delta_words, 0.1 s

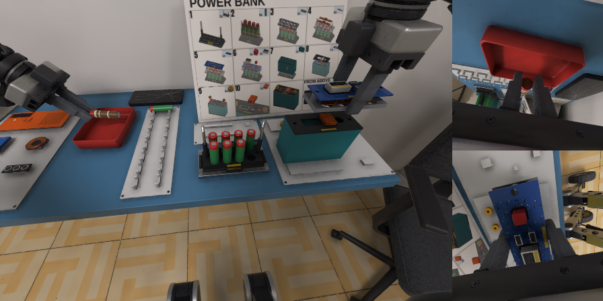R 213 174 286, 0 100 0, 12 0 -99, 50. L -346 270 371, 63 78 2, -4 0 100, 17. Base. Camera 327, 0 74 67, 100 0 0

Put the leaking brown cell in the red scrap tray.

R right 0 close 10 L down 24 tipaway 0 close 17 B500500500
